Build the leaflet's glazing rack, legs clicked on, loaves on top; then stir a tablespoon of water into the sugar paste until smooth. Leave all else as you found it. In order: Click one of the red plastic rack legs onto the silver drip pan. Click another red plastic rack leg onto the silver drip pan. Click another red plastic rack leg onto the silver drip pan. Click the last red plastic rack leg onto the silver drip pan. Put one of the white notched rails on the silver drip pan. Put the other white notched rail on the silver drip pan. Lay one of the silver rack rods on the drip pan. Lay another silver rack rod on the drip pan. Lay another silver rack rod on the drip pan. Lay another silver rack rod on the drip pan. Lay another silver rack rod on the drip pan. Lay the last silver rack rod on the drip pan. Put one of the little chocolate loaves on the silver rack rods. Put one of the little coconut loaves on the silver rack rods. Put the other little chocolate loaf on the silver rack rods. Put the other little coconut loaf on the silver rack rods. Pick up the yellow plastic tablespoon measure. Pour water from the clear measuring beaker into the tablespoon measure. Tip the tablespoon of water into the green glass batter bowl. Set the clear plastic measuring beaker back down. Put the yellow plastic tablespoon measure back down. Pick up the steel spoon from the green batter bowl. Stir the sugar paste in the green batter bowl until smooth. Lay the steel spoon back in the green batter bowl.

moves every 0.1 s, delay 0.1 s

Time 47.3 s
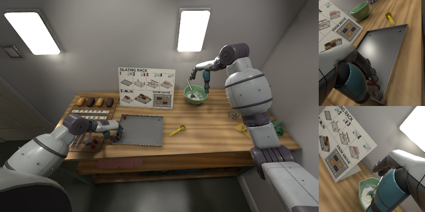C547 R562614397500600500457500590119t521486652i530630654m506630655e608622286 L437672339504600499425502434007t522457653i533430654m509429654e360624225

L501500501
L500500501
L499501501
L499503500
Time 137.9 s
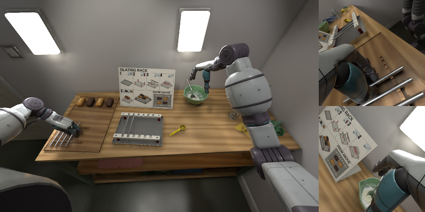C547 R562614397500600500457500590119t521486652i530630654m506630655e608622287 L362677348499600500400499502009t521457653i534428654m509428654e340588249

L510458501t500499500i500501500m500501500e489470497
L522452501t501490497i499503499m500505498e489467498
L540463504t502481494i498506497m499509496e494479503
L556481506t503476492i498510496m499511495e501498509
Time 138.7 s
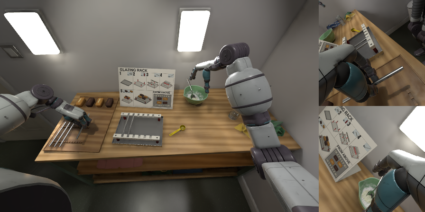C547 R562614396500600500457500590119t521486652i530630654m506630655e608621286 L390657350499600500400499503004t522454653i534430654m509430654e337579251

L563500506
L563502505
L563502506500501499500
L564501507
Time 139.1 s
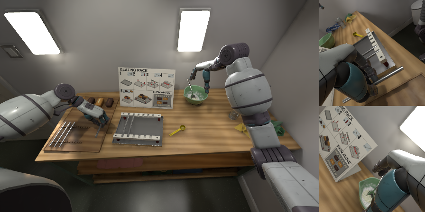C547 R562614396500600500457500590119t521486652i530630654m506630655e608621286 L416657353499600500400499503004t522454653i534430654m509430655e344592259

L565501507
L565501507
L564499506501501499500
L561497505
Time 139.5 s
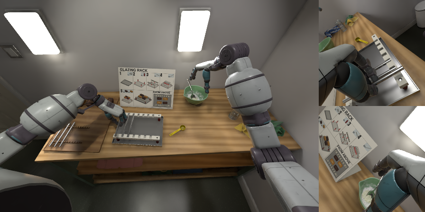C547 R562614396500600500457500590119t521486652i530630654m506630655e608621286 L443658356499600499400499504004t522454653i534430654m509430655e356607270

L549498504
L534502504
L517505502
L505505501
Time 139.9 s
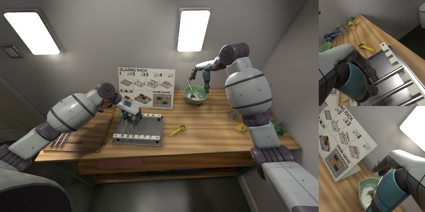C547 R562614396500600500457500590119t521486652i530630654m506630655e608621286 L465658359500600500400500505004t522454653i534430654m509430655e368616280

hold
hold
hold
hold
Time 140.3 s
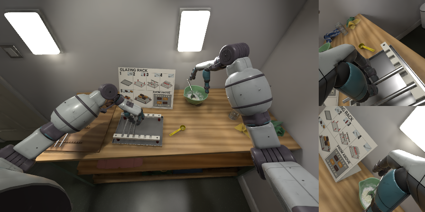C547 R562614396500600500457500590119t521486652i530630654m506630655e608621286 L465659359500600500400500505004t522454653i534430654m509430655e369617279

L500504500503500500500
L500508500505500500500
L499510500507499499500
L499510501507499499500
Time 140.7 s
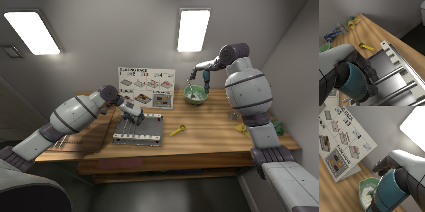C547 R562614396500600500457500590119t521486652i530630654m506630655e608621286 L465660359500600503400500505004t522454653i534430654m509430655e368617278

L499510501
L500509500
L501506497
L501504495
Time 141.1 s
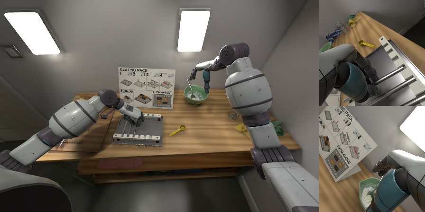C547 R562614396500600500457500590119t521486652i530630654m506630655e608622286 L465665359501600509400500504004t522454653i534430654m510430655e367618274

L501503496498500500500t502480493m498512494
L501505499495500500500
L501505502493500501500
L500505503493500501500
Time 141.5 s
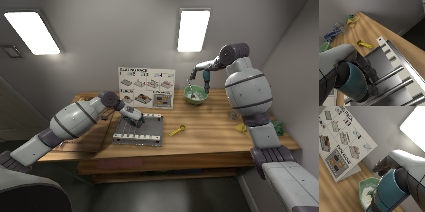C547 R562614397500600500457500590119t521486652i530630654m506630655e608622287 L465666358501600505400501504004t521454653i534430654m508430655e368619276

hold
L500502501
hold
hold
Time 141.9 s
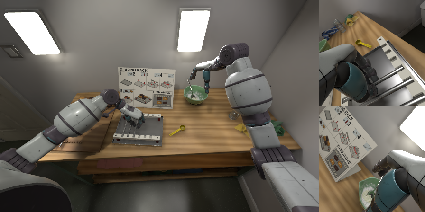C547 R562614397500600500457500590119t521486652i530630654m506630655e608622286 L465667358500600500400500505004t521454653i534430654m508430654e369619277

hold
Lt502485495i499508497m500509496
Lt501495499i500503500m500503499
Lt500501500i500499500m500499500
hold
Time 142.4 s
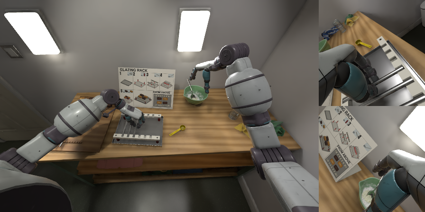C547 R562614397500600500457500590119t521486652i530630654m506630655e608622286 L465667359500600500400500504006t521456653i534430655m509430655e369619278

Lm500499500
Lt500500499i500499500m500499500
Lt500503500i500497500m500497500
Lt500506500i500493500m500494500
